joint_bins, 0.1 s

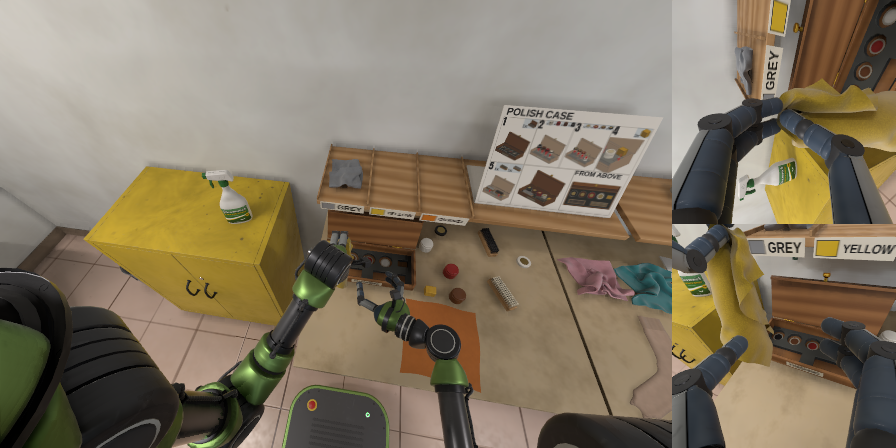R joints -5 -29 119 73 -62 20, 438 -54 1097, 86 39 -33, 41 -91 0, 71, tips 0 -45 145, 12 44 147, -12 43 147. L joints -30 -4 128 -9 -103 30, 516 54 1172, 88 0 -47, -46 -8 -88, 0, tips 0 5 143, 12 -10 145, -12 -9 145. Torso joints 814. Base. Camera 104 10 1811, 59 9 -80, 14 -99 0

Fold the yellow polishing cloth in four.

132 134 118 126 115 125 148 128 128 128 128 128 128 128 128 128 128 128 128 128 128 128 0 128 128 128 128 128 128 128 128 128 128 128 128 128
